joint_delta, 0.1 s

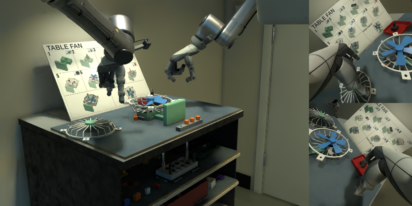R joints 80 57 -122 99 9 -13 93, 647 -196 113, 0 1 -100, 79 61 1, 22, tips 15 24 122, 17 78 123, 7 47 80, -11 44 71. L joints 74 49 -110 110 19 -50 109, 625 117 112, -1 -6 -100, -99 14 0, 66, tips 10 4 134, 17 -109 135, 6 -47 80, -11 -43 72. Torso joints 835. Camera -245 675 346, 75 -62 -25, -64 -77 -2

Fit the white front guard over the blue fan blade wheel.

R500500500500500500500501t500500500i500500500m500500500r500500500 L442518545482451552545487t502490500i500510500m500500499r500500500
